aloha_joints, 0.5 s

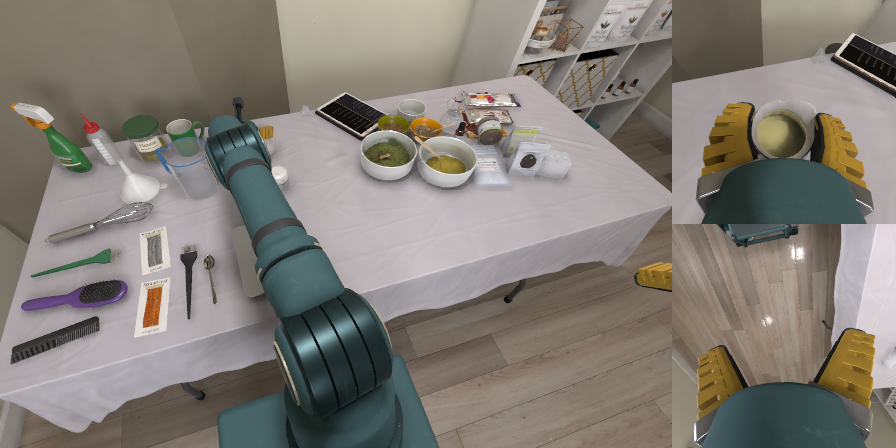R joints -44 32 -8 97 -13 64 44, 458 78 377, 0 0 -100, 0 100 0, 87. L joints 102 65 9 42 -95 -30 -111, 42 977 87, 42 75 -51, 87 -49 0, 59. Torso joints 104. Camera 31 71 753, 17 57 -80, 96 -29 0
[1.772, 1.132, 0.157, 0.738, -1.662, -0.519, -1.943, 0.68, -0.770, 0.551, -0.137, 1.696, -0.229, 1.123, 0.768, 1.00, 0.104]

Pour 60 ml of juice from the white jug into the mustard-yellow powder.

[1.775, 1.109, 0.163, 0.769, -1.650, -0.513, -1.960, 0.56, -0.769, 0.550, -0.137, 1.698, -0.228, 1.122, 0.767, 1.00, 0.104]
